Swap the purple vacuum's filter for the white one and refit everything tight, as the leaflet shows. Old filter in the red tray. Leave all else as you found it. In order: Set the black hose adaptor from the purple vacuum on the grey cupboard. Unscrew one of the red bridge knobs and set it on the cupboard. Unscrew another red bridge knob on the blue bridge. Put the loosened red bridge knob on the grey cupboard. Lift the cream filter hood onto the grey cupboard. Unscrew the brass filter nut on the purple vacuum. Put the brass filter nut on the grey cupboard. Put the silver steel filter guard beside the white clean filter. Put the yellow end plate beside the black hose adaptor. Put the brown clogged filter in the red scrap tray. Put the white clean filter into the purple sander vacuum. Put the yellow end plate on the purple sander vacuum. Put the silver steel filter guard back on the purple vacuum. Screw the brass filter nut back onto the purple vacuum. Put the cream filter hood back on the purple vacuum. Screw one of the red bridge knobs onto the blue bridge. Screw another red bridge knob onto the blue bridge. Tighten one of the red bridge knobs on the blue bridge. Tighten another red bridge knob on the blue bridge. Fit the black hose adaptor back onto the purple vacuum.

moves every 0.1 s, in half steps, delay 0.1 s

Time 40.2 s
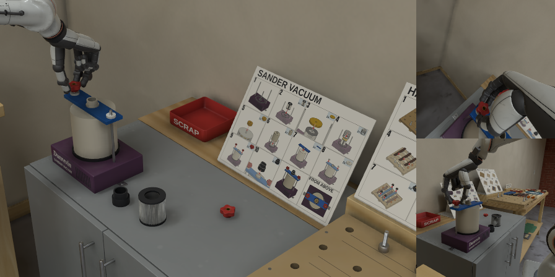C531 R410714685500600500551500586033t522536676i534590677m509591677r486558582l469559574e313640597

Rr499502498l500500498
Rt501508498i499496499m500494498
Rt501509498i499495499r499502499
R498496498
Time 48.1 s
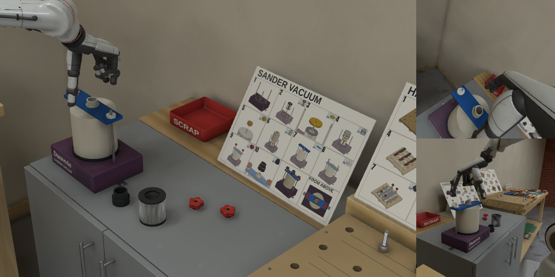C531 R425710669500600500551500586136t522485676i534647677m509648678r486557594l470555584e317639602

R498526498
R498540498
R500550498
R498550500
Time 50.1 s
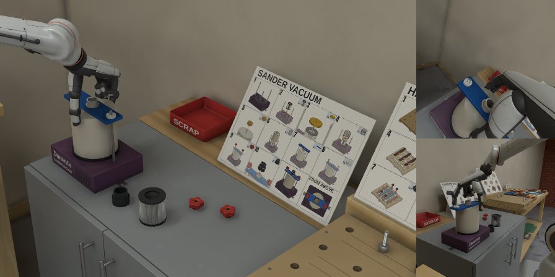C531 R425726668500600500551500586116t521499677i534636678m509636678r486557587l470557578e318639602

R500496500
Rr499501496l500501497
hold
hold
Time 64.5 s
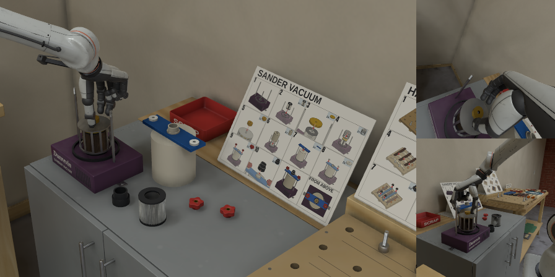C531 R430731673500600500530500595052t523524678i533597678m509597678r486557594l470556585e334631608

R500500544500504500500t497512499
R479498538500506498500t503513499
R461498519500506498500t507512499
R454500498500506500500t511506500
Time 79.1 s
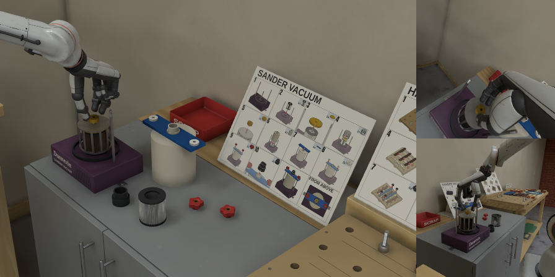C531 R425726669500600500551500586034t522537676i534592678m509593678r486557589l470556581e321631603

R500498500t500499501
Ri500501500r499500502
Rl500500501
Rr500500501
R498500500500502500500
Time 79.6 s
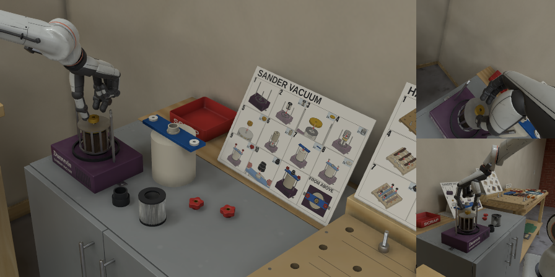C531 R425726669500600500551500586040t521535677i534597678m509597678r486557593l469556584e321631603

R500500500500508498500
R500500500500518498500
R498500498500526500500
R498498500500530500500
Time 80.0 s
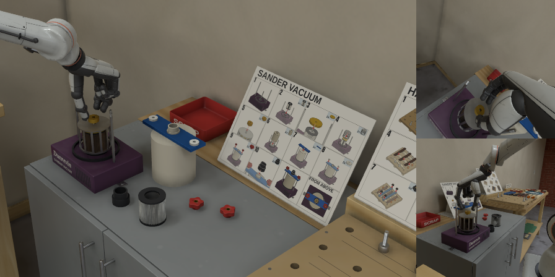C531 R425726669500600500557500582040t521535677i534597678m509597678r486557593l469556584e319631602

R500498500500528500500
R500498500500522500500
R500498500498514498500
R498498500498506498500
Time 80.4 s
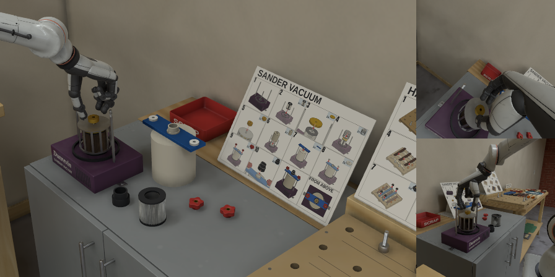C531 R425726669500600500573500568040t521535677i534597678m509597678r486557593l469556584e315631600

R498500500500502500500
hold
hold
hold
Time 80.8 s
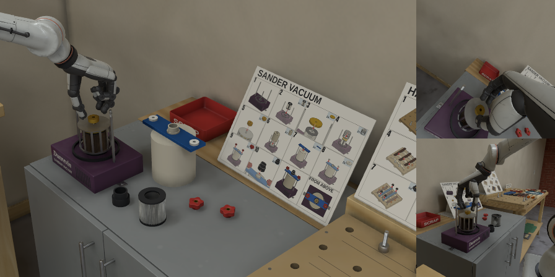C531 R425726669500600500574500567040t521535677i534597678m509597678r486557593l469556584e315631600

hold
R500508500
R500518500
R498524498
R500522498
R505516505
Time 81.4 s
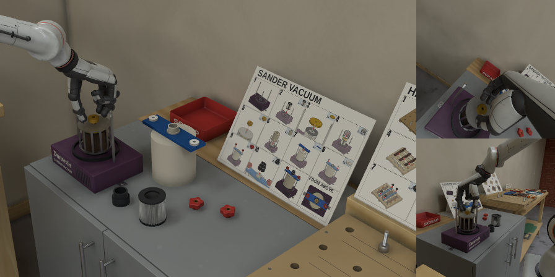C531 R425729669500600500574500567040t521535677i534597678m509597678r486557593l469556584e316631600

R511510508
R528504504500498500500
R542500500500496500500
R547500512500494498500t500503499
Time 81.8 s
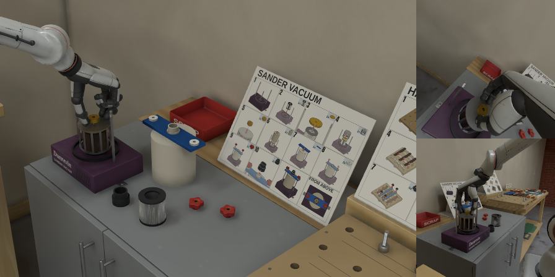C531 R427732670500600500574500567042t521533677i534597678m509597678r486557593l469556584e320631602

R538500529500494498500t501506499
R517500543500496500500t504508499
R494498546502496500500t507508499
R471498535502496498500
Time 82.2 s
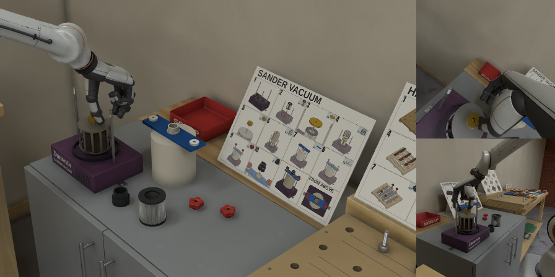C531 R435732674500600499571501571040t516535676i534597678m509597678r486557593l469556584e329631606

R455498516502496498500t507498501
R453500492502496500500t504494502
R462500471500496500500t501492502
R479500457500494500500t497491502
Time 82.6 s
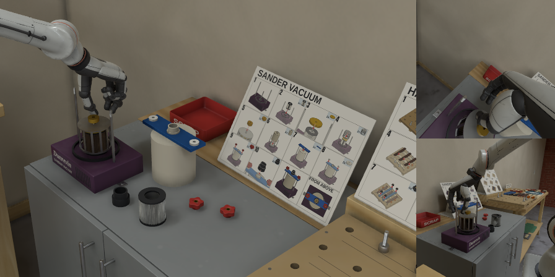C531 R427732678500600500568500573034t527542676i534597678m509597678r486557593l469556584e323631604

R502498456500494500500t495493501
R526500469500494502500t494497500
R542500487500494500500t494500499
R543500512500494500500t495504499
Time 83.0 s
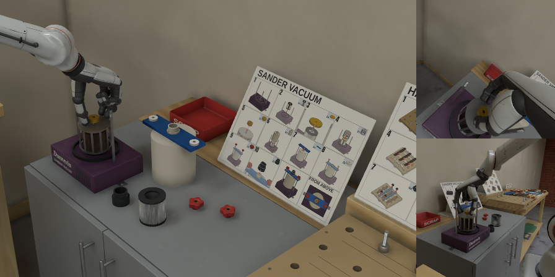C531 R428732671500600500565500576046t524530678i534597678m509597678r486557593l469556584e322631603

R532498532500494500500t498507499
R510498544500496500500t502509499
R488498545500496500500t506509499
R468500530502496500500t507506500
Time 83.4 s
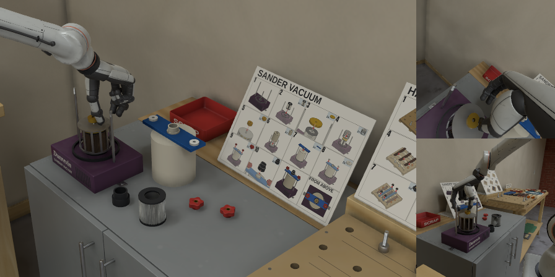C531 R435732676500600500562500579042t515533676i534597678m509597678r486557593l469556584e331631607

R454500512502496500500t508500501
R454500484500496500500t505495501
R462500465500494500500t502492502
R486500456502494500500t498490502
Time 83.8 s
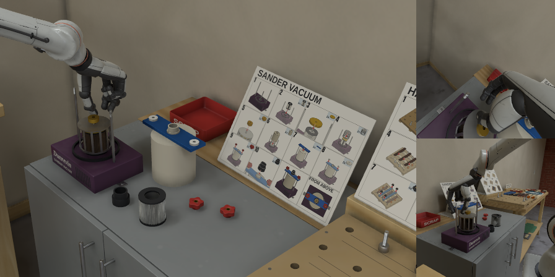C531 R427732679500600500559501581031t526545675i534597678m509597678r486557593l469556584e326631605

R510500457502494500500t496491501
R532500472500494500500t494495500
R541500491500494500500t493500500
R540498517498494500500t495504499
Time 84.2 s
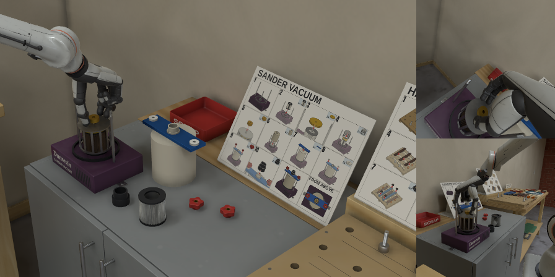C531 R428732671500600501556499583046t525529677i534597678m509597678r486557593l469556584e325631605

R528498536t498508499
R506498545500496500500t502509499
R482500544502496500500t505509499
R464498528t506505500
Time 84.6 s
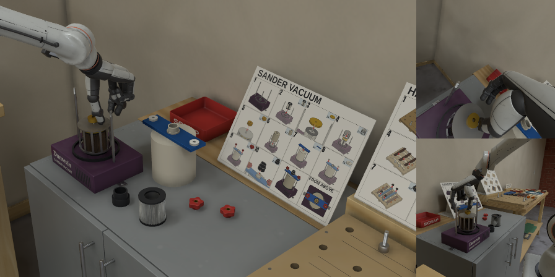C531 R434732677500600499552501585042t515534676i534597678m509597678r486557593l469556584e333631608

R453500504t507499501
R458500480t505495502
R469500462500500500500t502492502
R488500450t498490502
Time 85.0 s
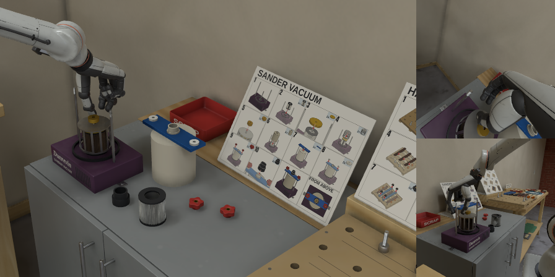C531 R426732679500600500551500586032t525544675i534597678m509597678r486557593l469556584e327631606

R505498448t495499501i500496500m500497500
R507496463t495506500i500494500m500495500
R499494478t497503499i500494500m500495500
R495494491t499500499i500494500m500495500
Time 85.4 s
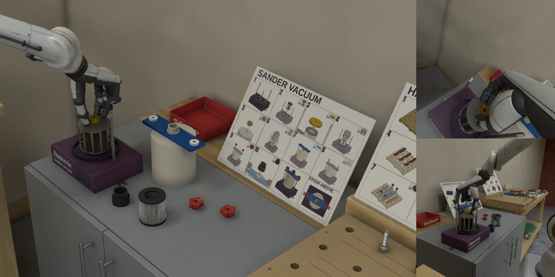C531 R425732670500600500551500586035t523538678i534593678m509594678r486557593l469556584e323631604

Ri500494500m500495500
Ri500494500m500495500
Ri500493500m500499500
Rt500504499i499498499m499499499l501500500
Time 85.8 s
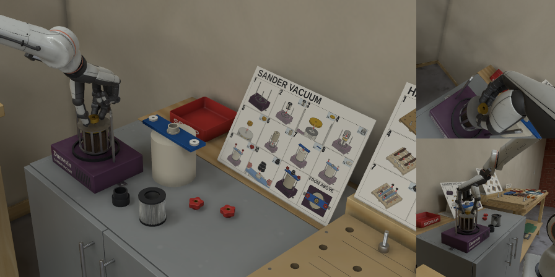C531 R425731669500600500551500586028t522538677i534586679m509588678r486557593l469556584e322631604

Rt500508498i499497498m499497498r500501497l501500497
Rt501512497i499495497m500495497r500500496
Rt500508498i499495498m500496498r500500496l501501496
Rt500505499i499496499m500496499r500500496l501501496
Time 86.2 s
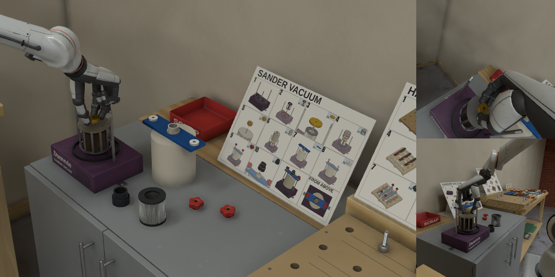C531 R425731669500600500551500586023t522542675i534585678m509588677r486557591l470556582e322631604

Rr500500496
R500490498m500497499r499501496l500501497
R500474498t500504500m500497499r499501496l500501497
R505464507r500501496l500501497
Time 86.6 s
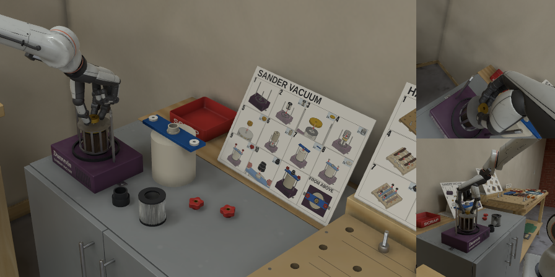C531 R425730669500600500551500586023t522542676i534585678m509588677r486557586l470557578e322631604

R515462522i499497499r500501496l500501497
R529478542500502500500m500498500l500501497
R544500562500504500500i500498499r499502498
R553524574500506500500t501506498m500498499
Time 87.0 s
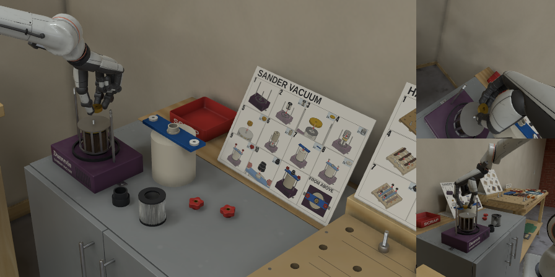C531 R428724673500600500552500586023t521541676i533584678m509587677r486558581l469559574e325631604

R555542576502506500500t501507498i500497499m500497498r499502499
R551554573502506498500r500502499
R547562569t500507499i499495499m500495499
R544570564503504496500
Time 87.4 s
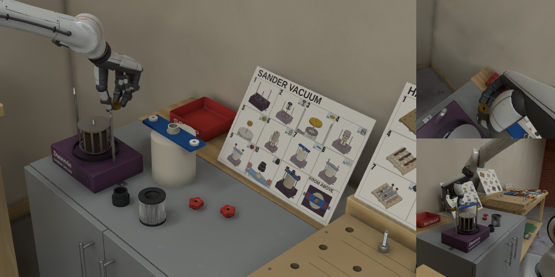C531 R439732689499600499555502583023t522542676i534585678m509587677r486560580l469559573e341632613

R539576556503506496500
R534584549
R525586540503504496500
R517582526
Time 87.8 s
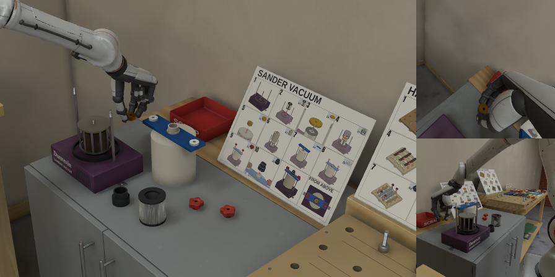C531 R448748702499600499558502582023t522541676i534584678m509587678r486561580l469559573e356638624

R510566515
R505548505502502498500
R500536500502504498500
R498526500502502498500
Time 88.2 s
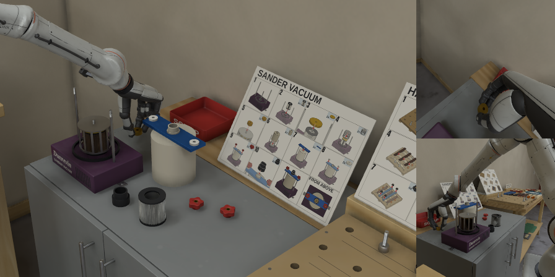C531 R451763707499600499559501581023t522541676i534584678m509587678r486561580l469559573e364644630

R500516500i499497499m500497498
R500510498t500505499i499498500m500498499
R498506498r500500501
R498502498l501500501
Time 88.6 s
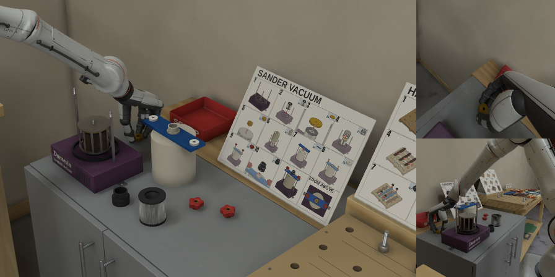C531 R451768707500600500559500580023t522541676i534584678m509587678r486561580l469559573e365645631

Rt500506499i500497499m500497499
hold
Rt501507498i499496498m500496498r499500499
Rt501508498l500500499
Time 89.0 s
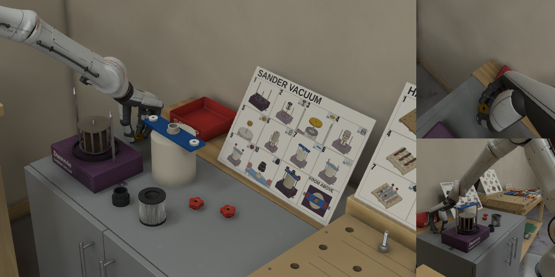C531 R451768707500600500559500580023t522542676i534584678m509587678r486561581l469559573e366645631

R496502499t500504499i500498499m500498499r500500499
R498504500t500500501i500500501m500500501r501500500l500500501
R498502498t500499500i500501500m500501500l501500501
R498500498t500498500i500502500m500502500
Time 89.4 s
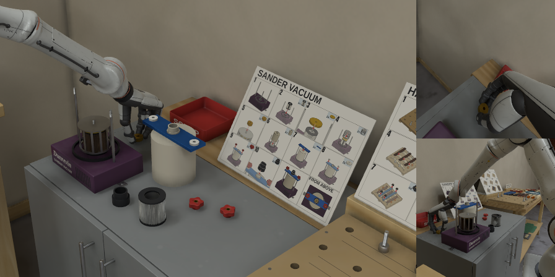C531 R451768707500600500559500580023t522541677i534584678m509587678r486561580l469559573e366645631

R498498498t500498500i500503500m500503500
R498494498t500497500i500504500m500503500
R498484498t500492500i500514500m500508500r499499502l500499502
R498470500t500495500i500511500r500495505l501496505
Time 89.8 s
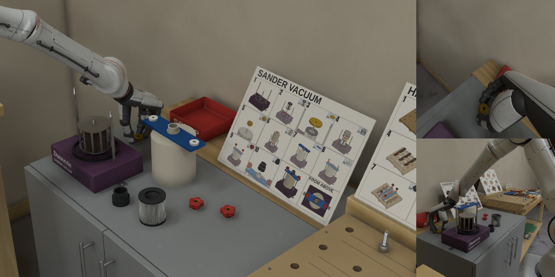C531 R451768707500600500559500580029t521539677i534587678m509590678r487561581l469559574e365645631

R498448498t500499500i500506500r500497509
R497426496r500500506l500499503
R493406489500498500500t500496500i500505500m500505500r500500504l500500502
R486400482500496500500t500490500i500511500m500511500r500500503l501500502
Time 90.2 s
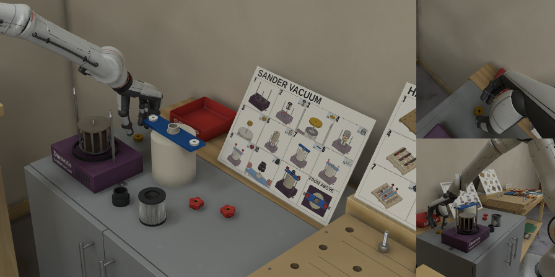C531 R451755706500600500559500581041t521535677i534597678m509598678r486558589l469556579e359640626

R480398471500496500500t500485500i500515500m500515500l501500502
R471402458500496502500t500483500i500516500m500517500r499500503l500500502
R463412447498496502500t500482500i500516500m500517500l500500503
R456424438498496502500t500486500i500513500m500513500r500500502
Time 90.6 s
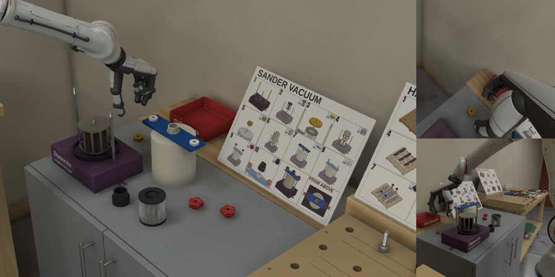C531 R447737701501600501557499582072t521520677i534613678m509614678r486557592l470556581e350635620

R449440429500494502500r500500501l501500502
R442452420500494502500
R440472417498494502500l500500501
R439492415497494504500l500500501
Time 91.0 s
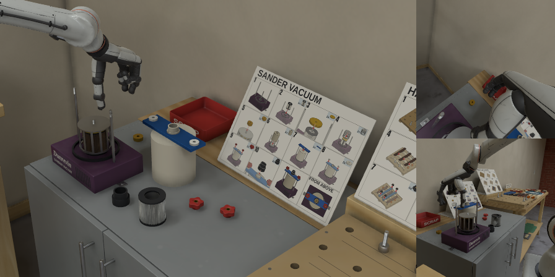C531 R437723686501600501555498584098t521506677i534626678m509626678r486557594l470555584e334631609

R445514424497494504500
R463534447
R478540469
R491532489498498502500
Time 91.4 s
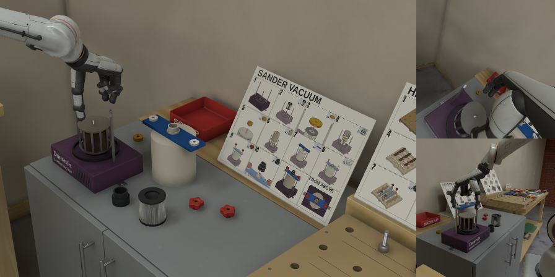C531 R426725670501600501552498585099t521506677i534626678m509626678r486557594l470555585e321631603

R498518498498498502500
hold
hold
hold
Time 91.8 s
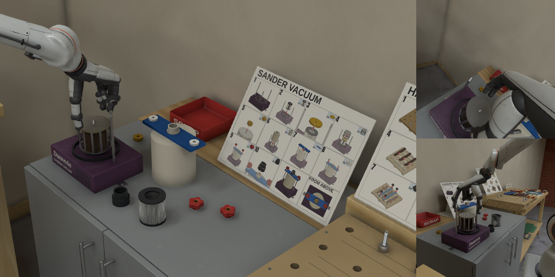C531 R425730669500600500551500586099t521506677i534626678m509626678r486557594l470555585e322631603

hold
hold
R498512498
R498526498500498500500t500503500i500497500m500497500
R498536498t500505500i500495500m500495500
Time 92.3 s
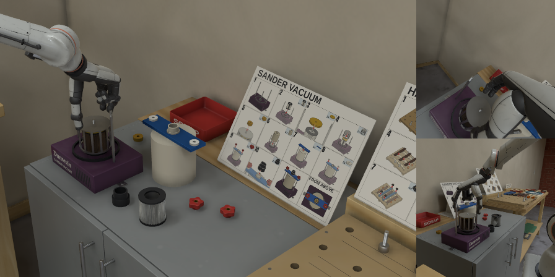C531 R425731669500600500551500586099t521506677i534626678m509626678r486557594l470555585e322631604

R500536500i500495500m500495500
R500528500t500504500i500495500m500495500
R500518500t500504500i500495500m500495500
Rt500504500i500495500m500495500
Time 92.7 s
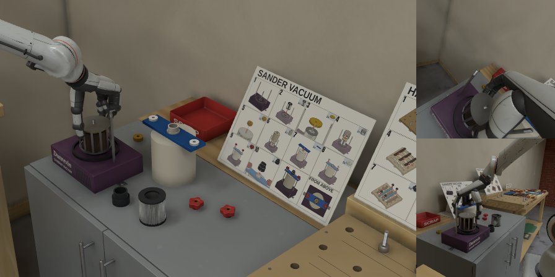C531 R425738669500600500550500587089t521511677i534620678m509621678r486557594l470555585e326631605

Rt500499500i500495500m500495500
Ri500495500m500501500
Ri500495500m500502500
Ri500495500
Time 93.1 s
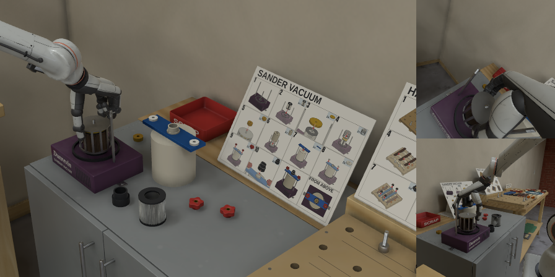C531 R425739669500600500550500586083t521511677i534614678m509616678r486557594l470555585e326631605

R498500498t500503500i500499500m500498500
Rt500508500i499498500m500495500r500500498l501500498
Rt501512500i499496500m500494499r500500496l501501496
Rt501511500i499495499m500495499r500500496
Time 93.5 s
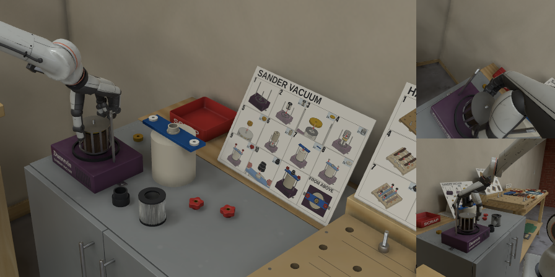C531 R425739669500600500550500586081t521512677i534612678m509616678r486557593l470555584e326631605

Rt501512499i500492499m500494499r500500496l501501496
R500496500r500500496l501501497
R500482500r500501496l501501497
R500464500r500501496l500501497
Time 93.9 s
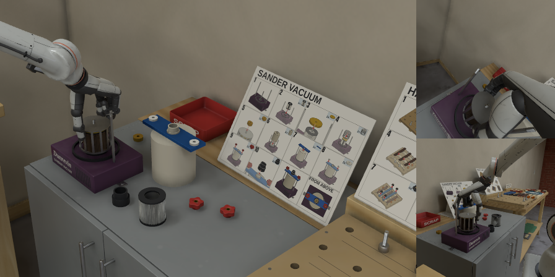C531 R425739669500600500550500587077t521514676i534612678m509613678r486557587l470557579e325631605

R500442500
R500428500t500512500r500501496l500501497
R500420500
R500420500r500501497l500501497
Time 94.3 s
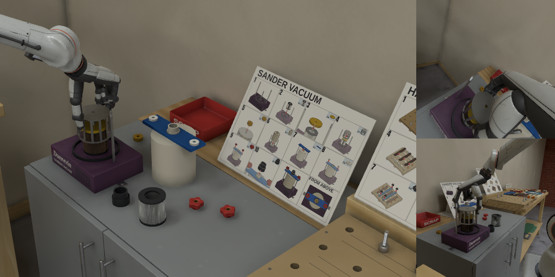C531 R425728669500600500550500586077t521514676i534611678m509612678r486558584l470558576e321631603

R502410500r499501497
R505404495500504502500
R515398480500510500500r499502499
R527408463500514500500
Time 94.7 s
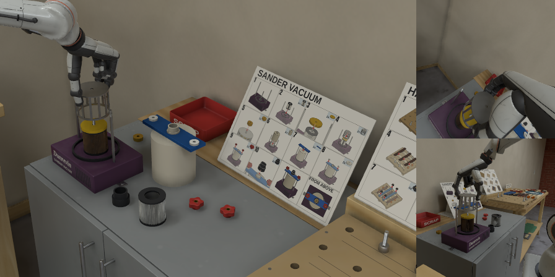C531 R425709668500600500551500586077t521514677i534611678m509612678r486559580l469559573e317631602

R544428443500518502500
R556452427500522502500
R563480418500524500500
R566498414498524500500
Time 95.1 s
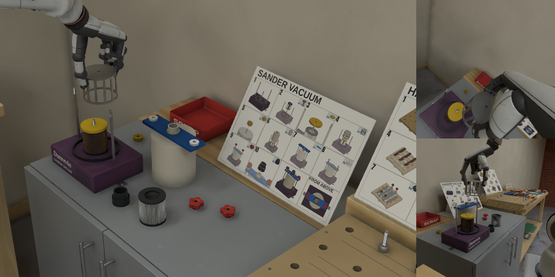C531 R434694657500600500562500578077t521514677i534611678m509612678r485560580l469559573e318631603

R566512412498524500500
R564522414498524500500
R564530416498524498500
R561536417498524498500
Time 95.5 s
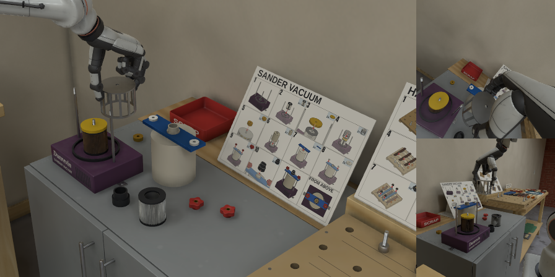C531 R450696637499600501577500564077t521514677i534611678m509612678r485560580l469559573e327631605

R561542417498524498500
R561544421498522498500
R559548423498522498500
R557554423498524498500
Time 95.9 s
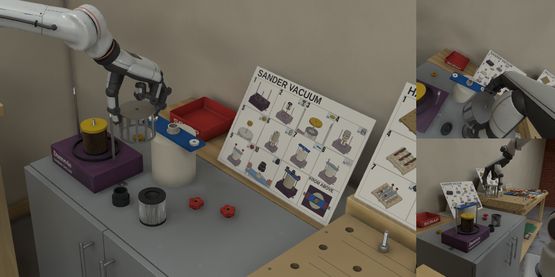C531 R462704622499600501585500552077t521514677i534611678m509612678r485560580l469559573e334631604

R554558426498522498500
R552560430496522497500
R552566430496522497500
R549572434498522498500t502512499r500501499
